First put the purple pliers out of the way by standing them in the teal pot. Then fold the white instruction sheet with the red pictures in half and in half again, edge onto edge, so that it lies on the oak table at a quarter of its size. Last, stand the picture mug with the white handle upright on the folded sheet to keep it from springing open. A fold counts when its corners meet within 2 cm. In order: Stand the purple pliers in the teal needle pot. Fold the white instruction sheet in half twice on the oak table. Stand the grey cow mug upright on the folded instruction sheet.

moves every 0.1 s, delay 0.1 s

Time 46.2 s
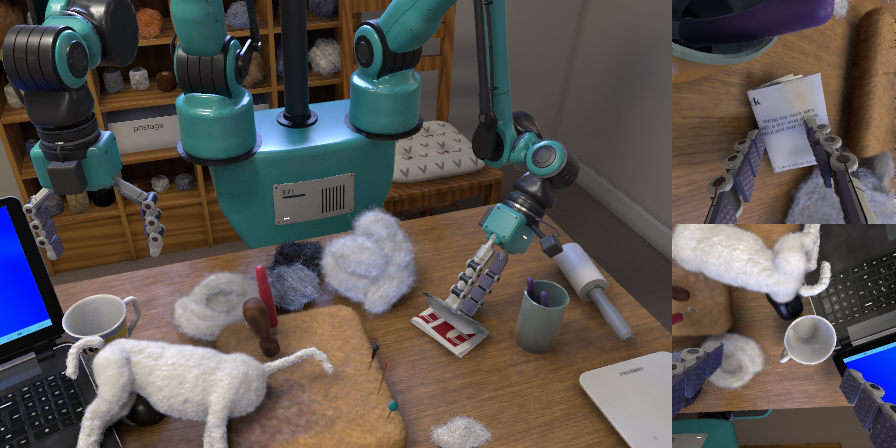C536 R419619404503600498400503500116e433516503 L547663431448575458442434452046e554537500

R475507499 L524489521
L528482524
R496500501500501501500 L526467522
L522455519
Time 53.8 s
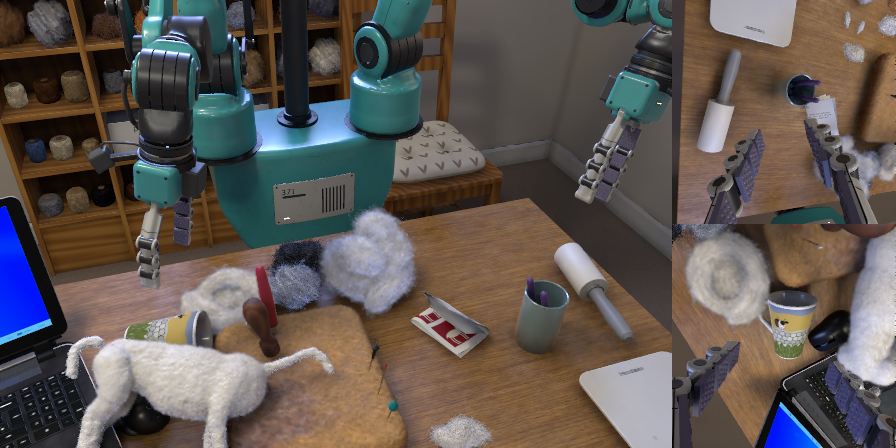C536 R437629413485599497486495401091e438515506 L590613437472593477428464441046e543519527

R499546494500491501500
R499547494500494501500
R499541495500495500500
R500533497
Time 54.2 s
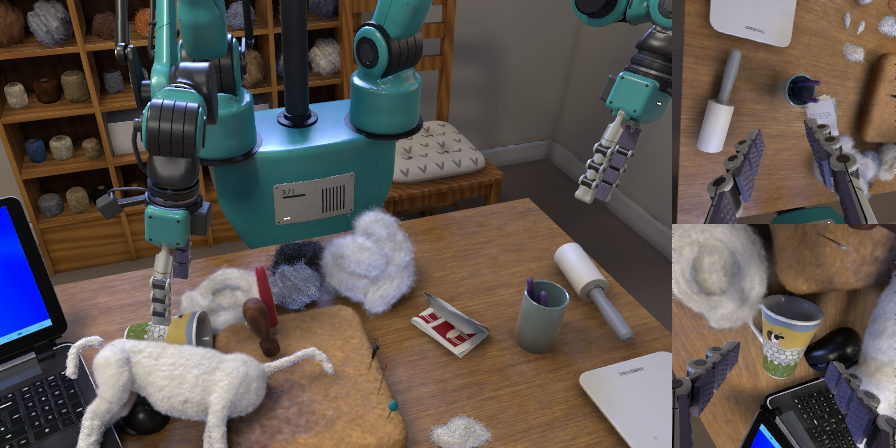C536 R437644411484599495497495400091e439518495 L590613437472593477428464441046e543519527

R499521499500498500500
R500510500
hold
hold
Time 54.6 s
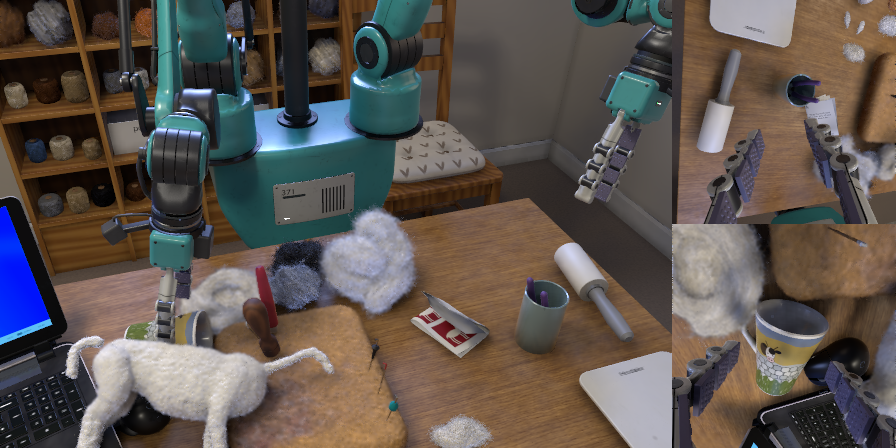C536 R437651410484599495500495400091e440521487 L590613437472593477428464441046e542519527

hold
R498509500
R496519499500501500500
R495525498
R496525498
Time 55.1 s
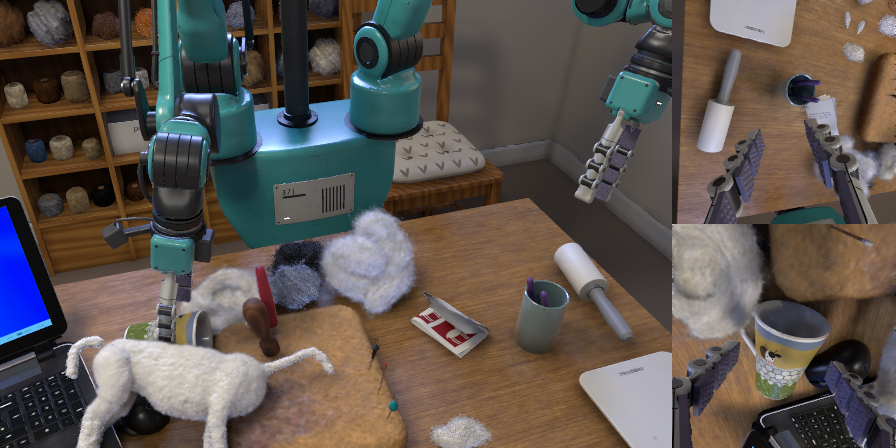C536 R437654410484599495499495400091e440522484 L590613437472593477428464441046e543519527

R496521499500501500500
R497517500
R498511501
hold
